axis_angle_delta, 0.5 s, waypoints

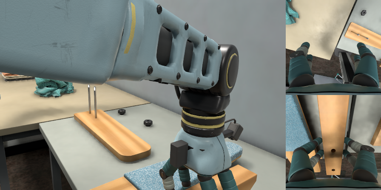R 226 -499 852, 0 0 -100, -31 -95 0, 50, tips 19 -34 131, 19 32 131, -19 32 131, -19 -33 131. L 502 242 1097, 0 0 -100, 0 -100 0, 112, tips 19 66 131, 19 -66 131, -19 -66 131, -19 66 131. Base. Camera -70 -618 1115, 77 59 -25, 61 -79 1

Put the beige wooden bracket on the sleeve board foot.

right position: 0.0 0.0 -0.6; rotation: 0.92 -0.37 -0.08 0.7; gripper: 4.4; thumb: 0.0 0.4 0.0; index: 0.0 -0.2 0.0; middle: 0.0 -0.2 0.0; ring: 0.0 0.3 0.0
left position: 0.0 0.1 0.0
base: 0.0 0.0 0.0
